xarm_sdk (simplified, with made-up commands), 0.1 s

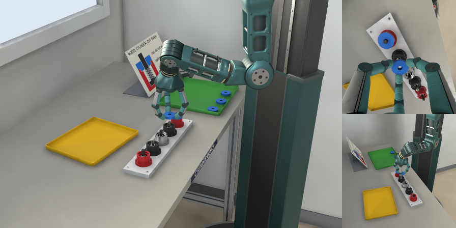R 222 -176 908, 0 0 -100, 51 86 0, 33, tips 0 -23 151, 23 13 152, -21 12 152. Base. Camera 1043 892 1576, -55 -71 -45, -79 61 1
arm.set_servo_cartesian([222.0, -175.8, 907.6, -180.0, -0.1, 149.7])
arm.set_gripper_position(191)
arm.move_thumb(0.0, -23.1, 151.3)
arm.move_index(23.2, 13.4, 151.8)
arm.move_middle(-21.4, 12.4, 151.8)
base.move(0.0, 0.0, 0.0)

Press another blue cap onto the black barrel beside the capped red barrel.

arm.set_servo_cartesian([223.1, -176.6, 902.5, -180.1, -0.1, 149.7])
arm.set_gripper_position(106)
arm.move_thumb(0.0, -5.0, 143.2)
arm.move_index(-4.7, -1.6, 135.8)
arm.move_middle(5.6, 0.3, 136.8)
base.move(0.1, 0.0, 0.0)
